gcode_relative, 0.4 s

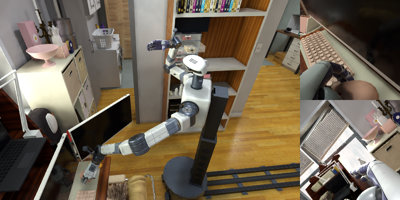R 378 -110 746, 4 100 -8, 99 -3 12, 96, tips 15 -12 123, 21 106 124, 4 106 125, -13 107 122, -28 104 102. L 644 583 62, 43 0 -90, 11 -99 5, 59, tips 15 -10 124, 24 -83 125, 6 -85 125, -10 -40 58, -21 -40 53. Base. Camera 48 1023 1118, 26 -77 -58, -95 -31 0

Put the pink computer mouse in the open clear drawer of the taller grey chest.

T2 G91 G1 X-42.7 Y-22.4 Z75.6 A0.2 B-0.1 C-1.9 S44.1
T2 M100 (little) -0.4 -0.9 -0.8
